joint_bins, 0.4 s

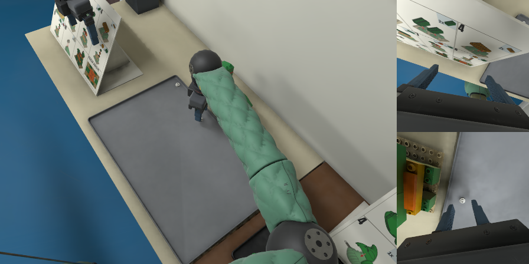R joints 74 18 -86 85 -105 88 -44, 812 80 829, 0 0 -100, -93 -37 0, 40. L joints 67 73 -63 114 86 -97 40, 671 466 996, 0 0 -100, 0 -100 0, 110. Torso joints 664. Camera 383 -284 1594, 41 35 -84, 71 -70 5

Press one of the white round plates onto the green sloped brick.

128 128 128 128 128 128 128 94 128 128 128 128 128 128 128 255 128
